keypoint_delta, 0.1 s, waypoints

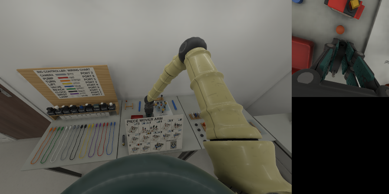R 29 831 566, 0 100 0, 100 0 3, 18. Base. Head -5 45. Camera 851, 0 71 71, 100 0 0

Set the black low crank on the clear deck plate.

R500484501518500500482500499 B500500500 E500498
